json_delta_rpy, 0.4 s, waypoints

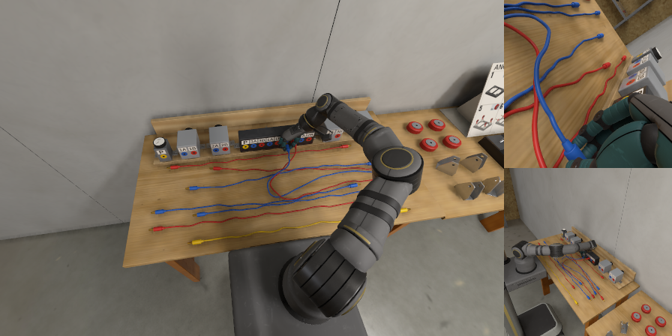R 534 -71 907, 11 0 -99, -3 100 0, 8, tips 12 28 105, 19 49 105, 5 48 105. Base. Head -9 55. Camera 11 147 1553, 57 -9 -82, -15 -99 0

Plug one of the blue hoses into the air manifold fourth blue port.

{"arm": {"position": {"x": 16.4, "y": 0.7, "z": -0.1}, "grip": 0.00, "thumb": {"thumb_x": 2.9, "thumb_y": 22.2, "thumb_z": -8.9}, "index": {"index_x": -1.7, "index_y": -11.2, "index_z": -4.6}, "middle": {"middle_x": -0.9, "middle_y": -10.6, "middle_z": -5.0}}, "base": {"forward": 0.7, "left": 0.4, "turn_left": 0.0}, "head": {"pan": 0.1, "tilt": 0.0}}
